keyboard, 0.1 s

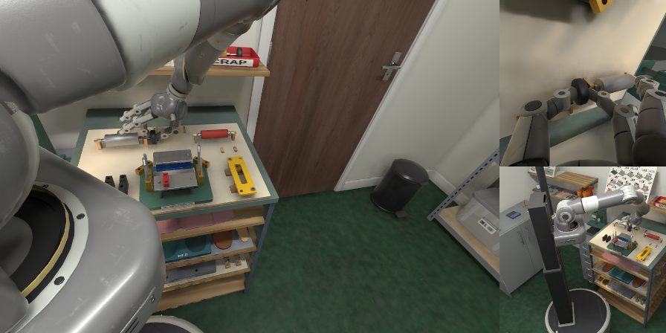R -264 514 699, -48 88 0, -83 -46 -33, 12, tips 0 -21 175, 30 99 175, 0 14 177, -30 99 175. Base. Camera 1374, 9 66 74, 99 -13 0

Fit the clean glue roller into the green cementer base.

> x12 index 0 -4 2
